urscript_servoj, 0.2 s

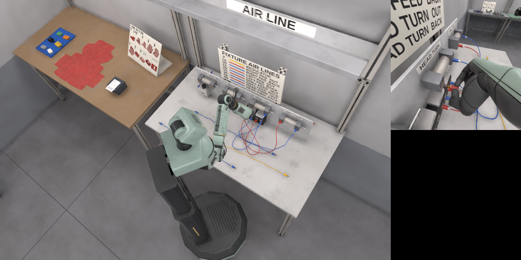R joints -57 23 93 -39 -104 115, 515 412 183, 34 34 -88, 49 -86 -14, 0, tips 23 41 129, 25 67 131, 8 54 76, -13 52 68. Torso joints 805. Base. Camera 40 -617 1925, 4 51 -86, 93 -33 -15
servoj([-0.9950, 0.3955, 1.6240, -0.6832, -1.8238, 2.0031])
rq_move(254)
set_thumb([0.023, 0.041, 0.129])
set_index([0.025, 0.067, 0.131])
set_middle([0.008, 0.054, 0.076])
set_ring([-0.013, 0.052, 0.068])
set_torso([0.805])
set_base([0.000, 0.000, 0.0000])

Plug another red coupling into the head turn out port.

servoj([-0.9948, 0.3954, 1.6239, -0.6823, -1.8211, 1.9999])
rq_move(255)
set_thumb([0.024, 0.046, 0.127])
set_index([0.026, 0.062, 0.129])
